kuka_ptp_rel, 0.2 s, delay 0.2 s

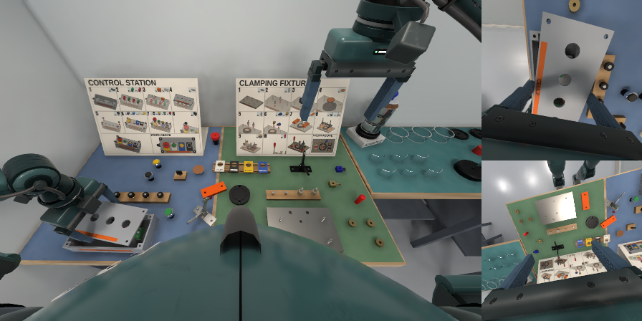R joints 96 44 -64 113 -73 115 -106, 377 -176 1241, 0 0 -100, 0 100 0, 110. L joints 49 91 -75 126 -105 69 117, 297 384 954, 0 0 -100, 98 -19 0, 100. Torso joints 506. Base. Head 0 50. Camera 106 0 1430, 64 0 -77, 0 -100 0

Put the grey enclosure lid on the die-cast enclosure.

R: PTP_REL {A1 -0.02, A2 0.05, A3 0.01, A4 0.03, A5 0.00, A6 -0.01, A7 -0.02}
L: PTP_REL {A1 -0.93, A2 -0.49, A3 -0.76, A4 -0.28, A5 -1.53, A6 -1.13, A7 1.85}
L: GRIP(89.6)
